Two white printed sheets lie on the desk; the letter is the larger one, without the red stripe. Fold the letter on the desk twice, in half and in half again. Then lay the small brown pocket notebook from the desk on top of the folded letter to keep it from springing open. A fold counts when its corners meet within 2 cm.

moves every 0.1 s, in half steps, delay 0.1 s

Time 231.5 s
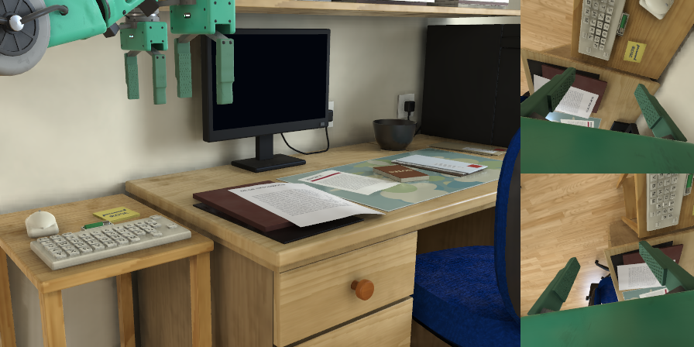C513 R480523473500600499440500580103e430496399 L445532538501600500439501579104e369504491

hold
R505504495500498502500 L500502498500504500500
R512510487500492502497 L503508494502510500500
R523516477499486504500 L505514491502520500500e497502494
R533520466499482506495 L508518489502526502496
R538522459499480506500e507508493 L510520487504530503500e495494491
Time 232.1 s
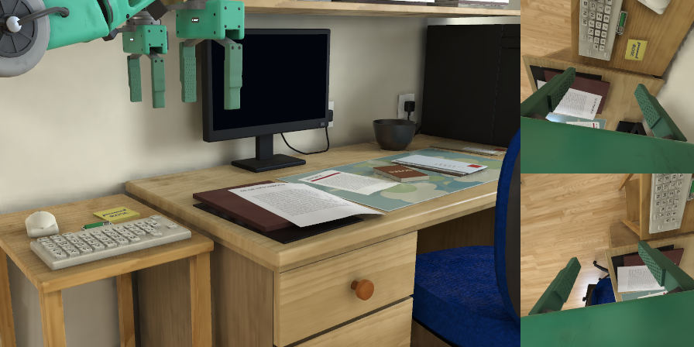C513 R483525469497600499435499576099e431496398 L446533536500600501447500585102e369504491

R540526453499476506497e507512493 L514524488506536503500
R541524451499474508500e507506491 L514524486506538503500
R539526449501474508500e507504491 L514524484504538503496
R537524448503474508500e505504491 L514522484504538501500
R533526448503474508496 L512524483504538501500
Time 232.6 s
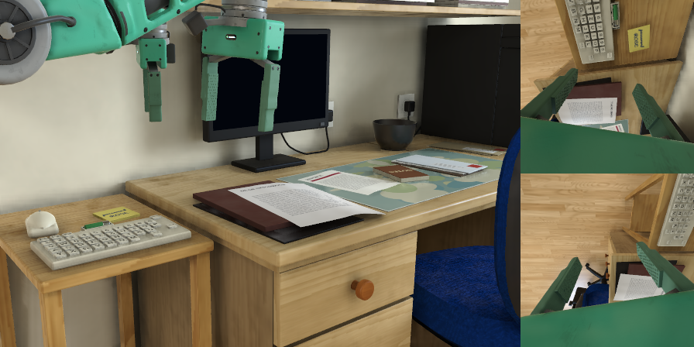C513 R493531457491600498420494560095e432498396 L450539533499600505477495597096e369504489

R531524446503474506500 L513522481504538503500
R531524446505474507497e503506490 L516520482506538503497e495492491
R528524443507474507500 L516522482506538501500e493494491
R525524445507476507500e499506492 L514522482504538501500e493498491
R521526444507476507500e501506490 L515524480504538503500
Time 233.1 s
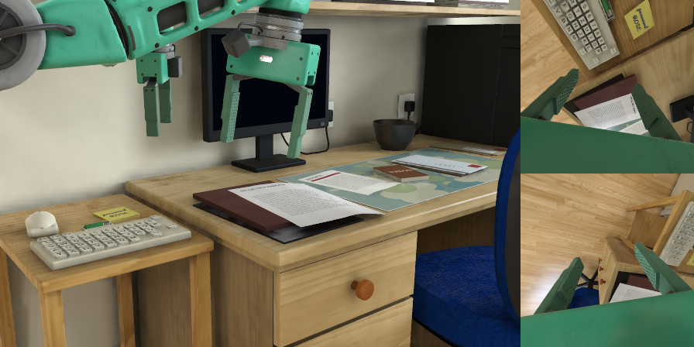C513 R501538444484599500409485539088e433499393 L453545528500600510511491599093e368505487

R519524444507474507495e501504490 L517522480504538503496
R518524442509474507500 L517522480504538501500
R515524444511476508497 L515522480506538501500
R511524443511476506500 L515522478506538501500
R509524443512476504500e497510490 L517522478504538501497
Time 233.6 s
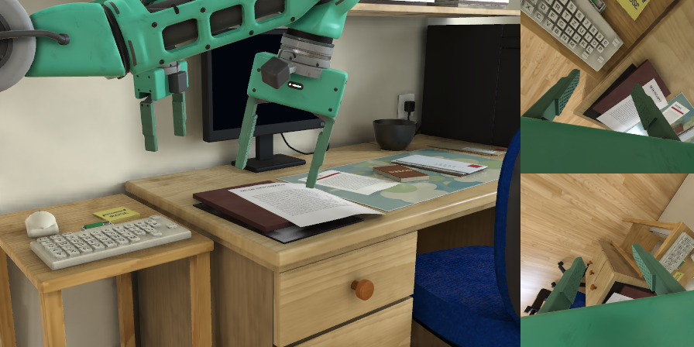C513 R506544429477597504404476516081e433500391 L457551522502599514544487589089e367506485

R509522445514476504500 L517520478504538501500
R507522444514478504496 L517520478506538501500e495502493
R505520444514478502500 L517518476506538501500
R503522446516478502497e495508491 L515522476506538501496
R499524447516478502500e497512492 L516524474504538501500
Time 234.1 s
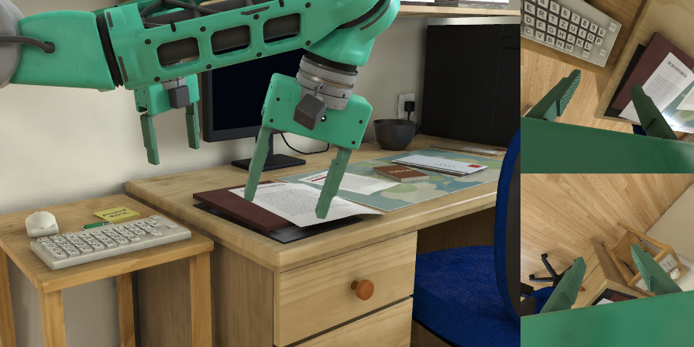C513 R507550415472595511404473493076e432500388 L462556516506598517571484568084e366508484

R499520449516478500500 L518520474504538501500
R497520449516478498500 L518518472506538499500
R495522449516480498496 L518520472506538499496e493498495
R491522448518480498500 L516522470506538501500
R490520450519480496497e493506493 L518518472506538501500
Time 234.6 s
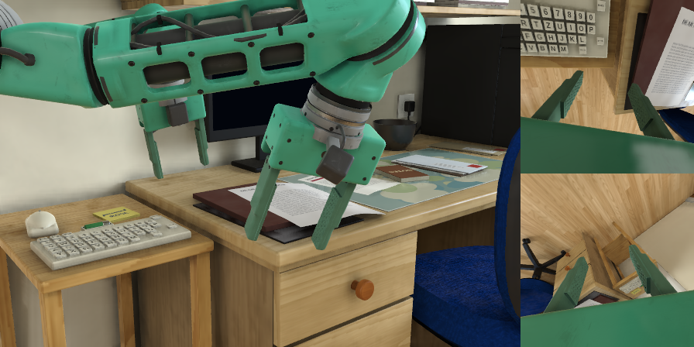C513 R506555401469593520408476470070e431501386 L466562508512598518590482539078e365510482

R490520452517480494500e493512495 L516520472506538499500
R488518454517480494500e493506495 L514518470506538499500
R490512466513486496500 L511514475504528499500
R496508483506494499500 L508506487502512498503
L502500498500502500503
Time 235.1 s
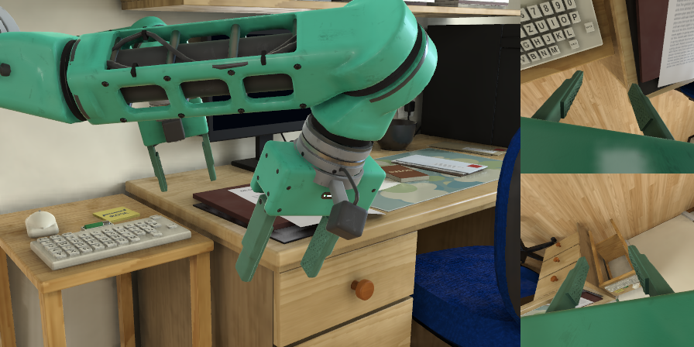C513 R504559391469591529413485454067e429502385 L469566501517597519598480510078e363511481

L500500502500500500503
L500500502500500500503
L500500500500500500495
hold
hold
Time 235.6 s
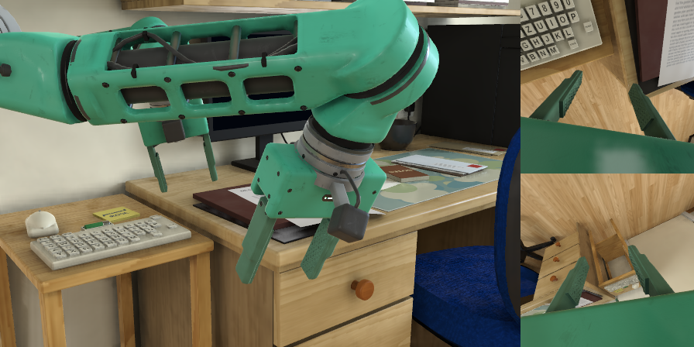C513 R504559391469591529413485454067e430502385 L469566501517597519598480510078e363511481

hold
R492508483509492495503 L506508487502516498500
R486514466515484492496 L512514473506530499497
R481518457519482490500 L513518463508536499500
R485518458519482490494 L515518464506538499500
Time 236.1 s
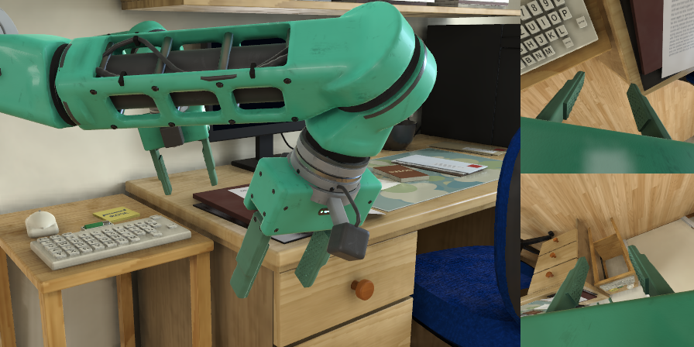C513 R502561386470590533416491447067e429502384 L471568498520596519598480496073e363512481

R483518459517482490504e494510497 L517518464506540499500e492496497
R483516463518484488504e492510497 L513518463508538497496
R480516465518484486500 L511516461508538497500
R478518465518484486500 L509516461506536497500
R480516467516484486500 L511514459506536497500
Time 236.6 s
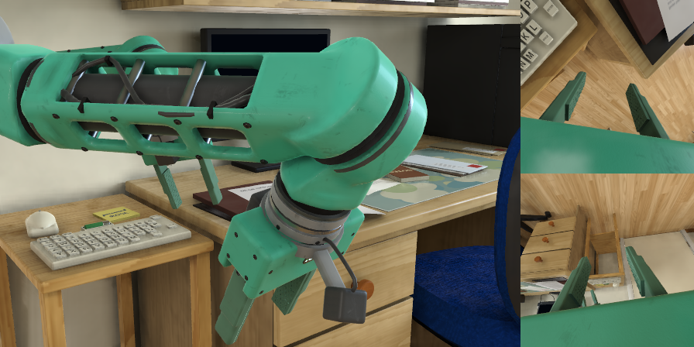C513 R497565376474586544425510435059e427503383 L474573488528594517590480462069e361512480

R480516469516484484495 L511516459508538497496
R478516471514486484500 L509514459508538497500
R478516471514486482500 L509514459509538495500
R478514471514486482500 L508514457509538495500
R477514473515486480496 L508514455509538495496
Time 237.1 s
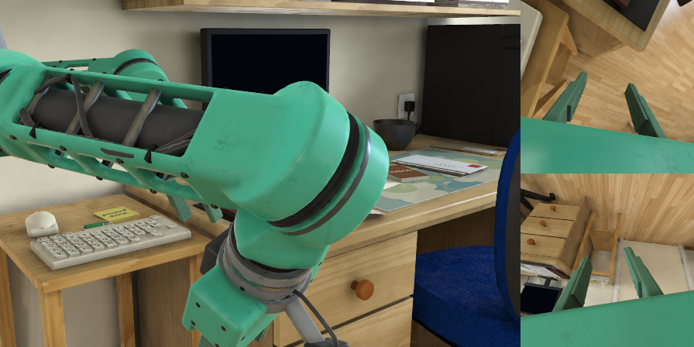C513 R491570368480583553437530428054e426503383 L476576477536592514572482433065e359513479

R477514475515488480500e492510501 L508510453509536495500e496500499
R475514477513488479500 L506510454507536495500e492502499
R475514477513488479500 L504512452507538493500
R477512479511488479496 L504512454509536493496
R477512479511490477500 L502510452509536493500
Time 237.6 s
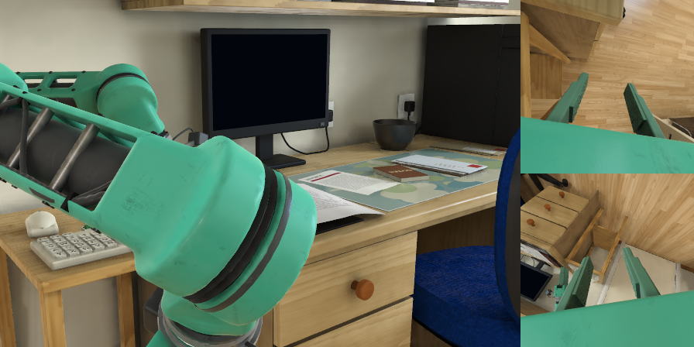C513 R485573362488578561453550427048e424504383 L478580465544590507545485412059e357514478

R476512481509490477500 L502508452509536493500
R476514483509490477500 L498510451509536493500
R476512483509490475496 L498508451509536491496
R478512483507490475500 L499508449509536491500
R478512485505492474500 L497508449509536489500
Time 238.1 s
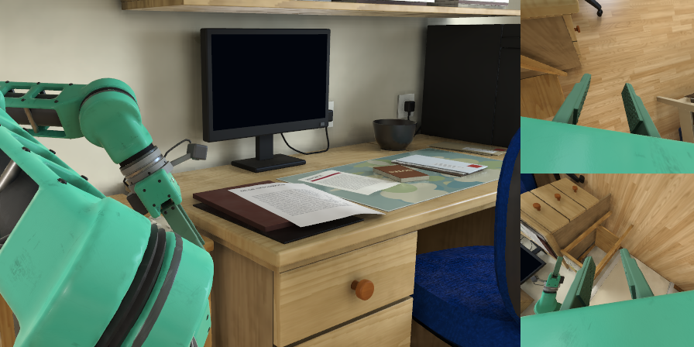C513 R478576356499574567472564429042e423504384 L478582453551586500513492401053e355515478

R479512487505492478500 L496506453509534491500
R481510489505494480500 L495506459509530491497
R487506492502494482500 L498502466507524493500
R489504494502496486503 L495502473505518495500
R494502497501498494503 L498500488
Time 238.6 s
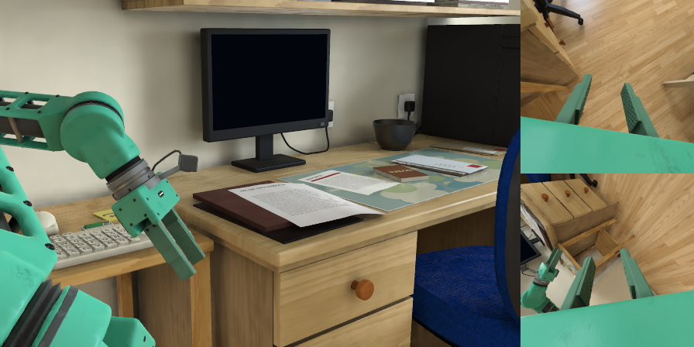C513 R474579353509571570489571430042e422504385 L477583442556583492487500401050e354516478

R498502500500500498503 L499502496500504498500
R500500500500500500503
R500500500500500500503
R500500500500500500496
hold
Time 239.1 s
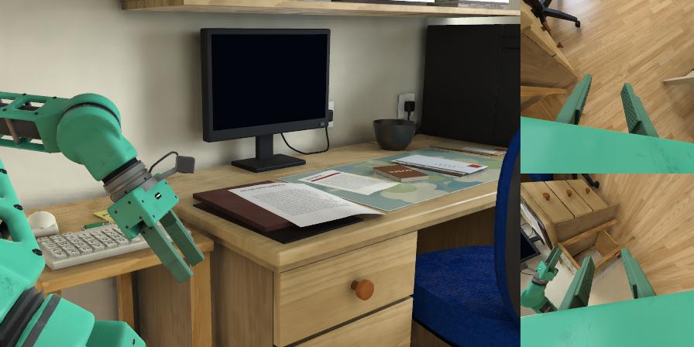C513 R473579353510570570491571430045e422504385 L476584441557582491484500401050e353516479

hold
hold
hold
R500496500e500500502 L500496500e502490498
R500484500e500486500 L500484500e502478498
R500466500e500472502 L500466500e500470500
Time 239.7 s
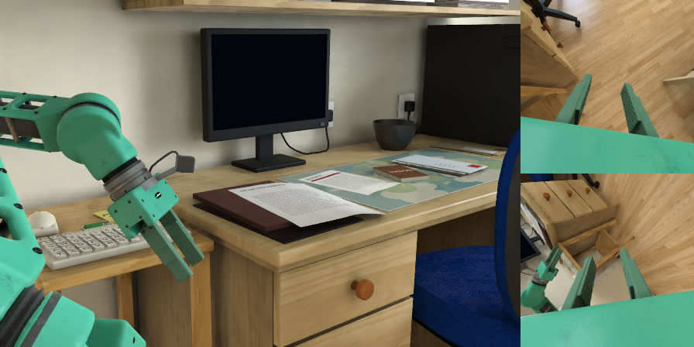C513 R473578353510570570491571430040e422504385 L476583441557582491484500401050e353516479

R500456498e500464502 L500456500e500468500
R500458498e500464502 L500458500e500466500
R500462500e500464500 L500462500e500466500
R500468502e500466500 L500468500e502466500
R500468502e500468500 L502468500e502466500
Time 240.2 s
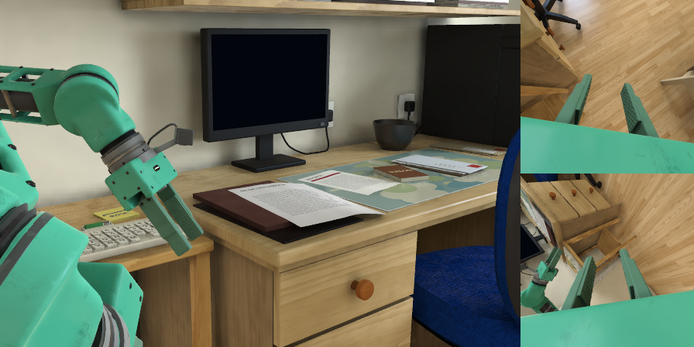C513 R473568353510570570491571430040e422495385 L476573441557582491484500401050e353507479

R500470500e500468500 L500468500e502466500
R500468498e500468500 L500466500e500468500
R500470500e500468500 L500470500e500468500
R500480500e502472498 L500480500e504470499
hold
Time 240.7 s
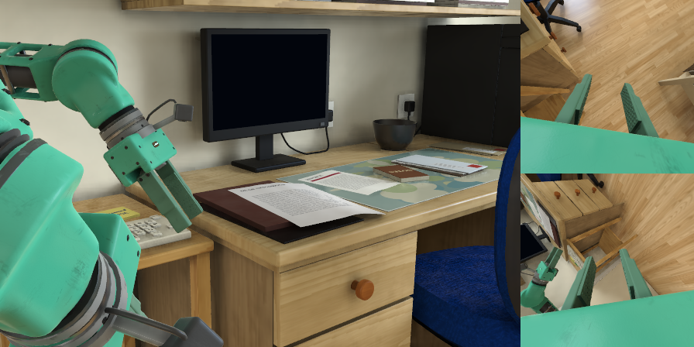C513 R473560353510570570491571430040e422487385 L476565441557582491484500401050e353499479

hold
hold
hold
hold
L500500500 B501500501
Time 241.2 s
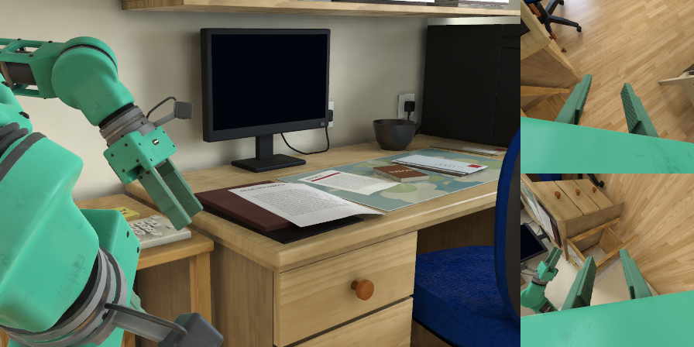C513 R473560353510570570491571430040e422485385 L476565441557582491484500401050e353497479

B505499508
B511497519
B519495531
B526494542
B533493552
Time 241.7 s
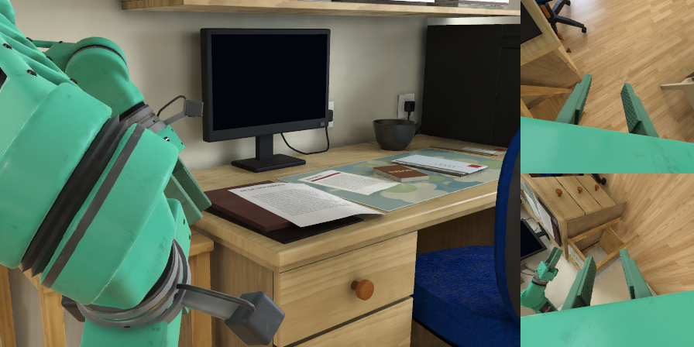C513 R483560361505570571495571430040e428485388 L481565449557582495490500400050e355497479

B538493562
B542492569
B545491574
B548491578
B550491580
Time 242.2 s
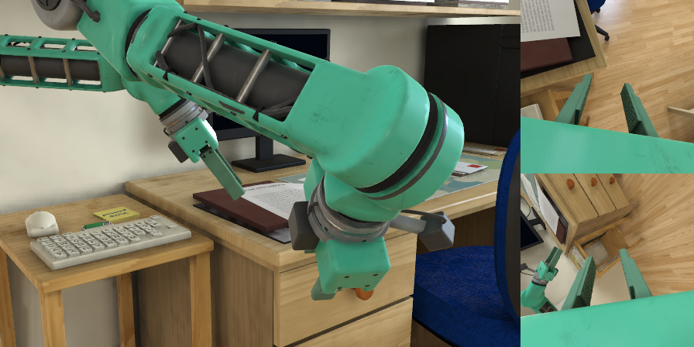C513 R517560397488570570512571431040e455485409 L493565483557582508515500401050e363497480

B550491580
B548491578
B546491575
B542492569
B539493563
